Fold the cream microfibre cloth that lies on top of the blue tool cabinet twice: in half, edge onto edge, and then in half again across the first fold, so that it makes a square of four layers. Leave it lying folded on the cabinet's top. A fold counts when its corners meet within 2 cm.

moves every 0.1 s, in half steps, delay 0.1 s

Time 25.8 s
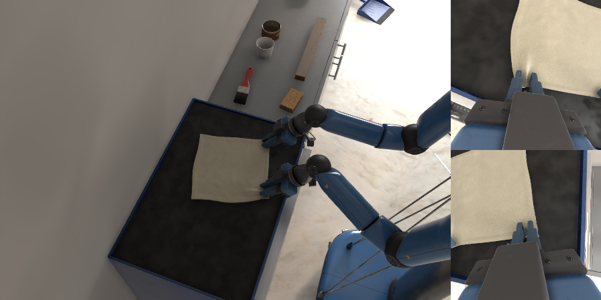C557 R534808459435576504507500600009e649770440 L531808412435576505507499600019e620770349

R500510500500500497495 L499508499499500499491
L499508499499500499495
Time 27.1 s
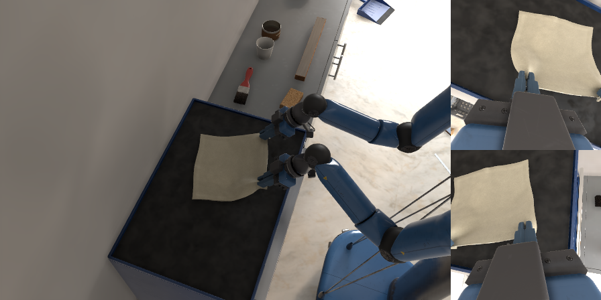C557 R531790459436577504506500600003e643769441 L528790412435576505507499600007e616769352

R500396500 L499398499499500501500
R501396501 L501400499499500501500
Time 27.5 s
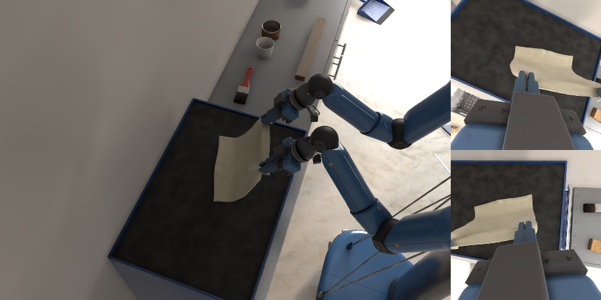C557 R531765459436577504506500600003e635766442 L529765412434575505507499600007e611766358

R516402501 L514406497
R518406501 L518410498
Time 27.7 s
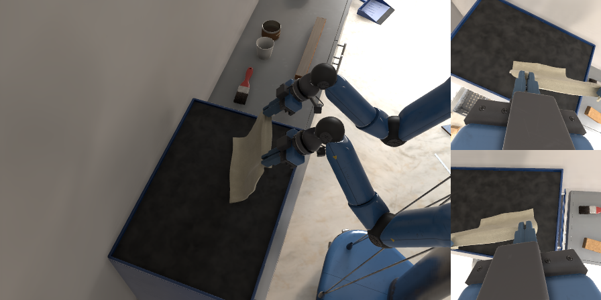C557 R533757459436577504506500600003e630764444 L530757412433574505507500600007e609765362

R517418499 L517420499500498503500
R514436499 L513438498
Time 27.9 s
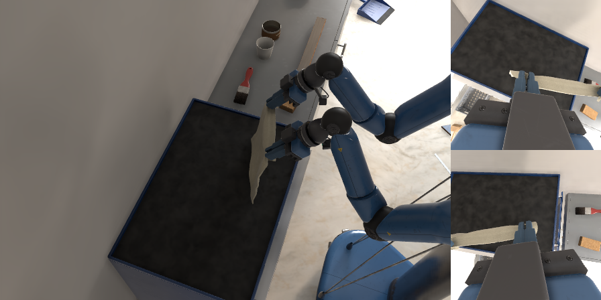C557 R535748459436577504506500600003e626761445 L532748412432573505507499600007e606762366

R507462501 L507466498
hold
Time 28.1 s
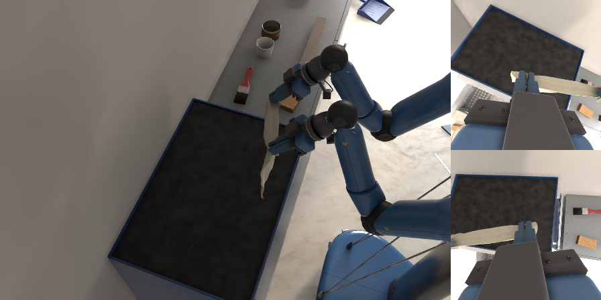C557 R535743459436577504506500600003e623760445 L533743412432573505506499600007e605761368

R501498501
hold
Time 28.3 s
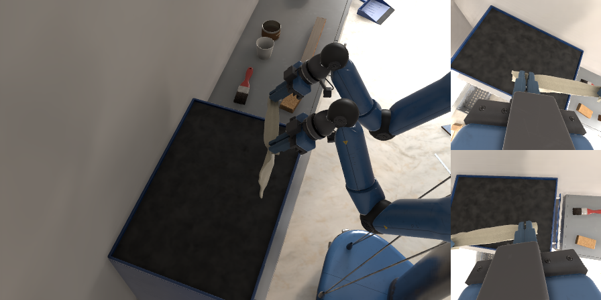C557 R535743459436577504506500600003e623760445 L532743412432573505506500600007e605761369

hold
L501498499
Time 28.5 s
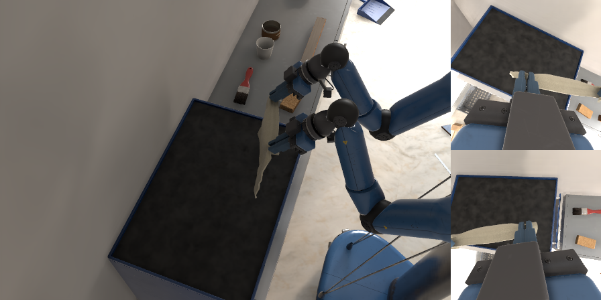C557 R535743459436577504506500600003e623760445 L533743412432573505506500600007e605761368

hold
hold
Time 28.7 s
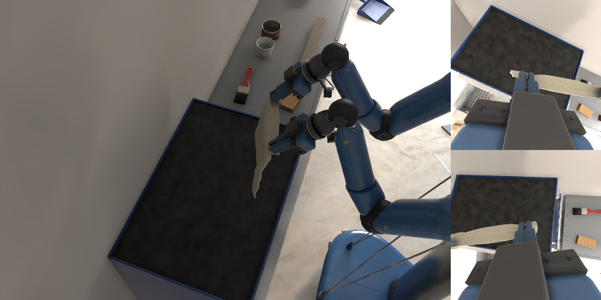C557 R536743459436577504506500600003e623760445 L533743412432573505506500600007e605761369

R483510501 L483510501
R460524502 L460524502
